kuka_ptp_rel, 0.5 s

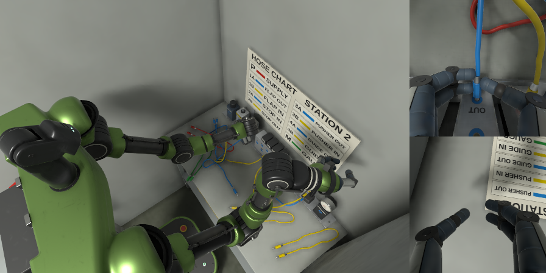R joints 1 42 130 -38 -101 -118, 644 -296 568, 82 0 -57, -15 97 -21, 24, tips 0 -21 145, 12 20 147, -12 20 147. L joints -10 36 49 -40 -87 -79, 688 191 36, 8 0 -100, 5 100 0, 5, tips 0 11 128, 12 -11 130, -12 -12 130. Torso joints 681. Base. Camera 212 -380 1277, 22 48 -85, 83 -54 -10

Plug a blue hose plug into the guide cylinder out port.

R: PTP_REL {A1 0.00, A2 0.00, A3 -0.17, A4 0.01, A5 0.11, A6 0.08}
R: GRIP(23.8)
L: PTP_REL {A1 0.10, A2 2.00, A3 -3.73, A4 -0.07, A5 1.35, A6 1.03}
L: GRIP(0.0)
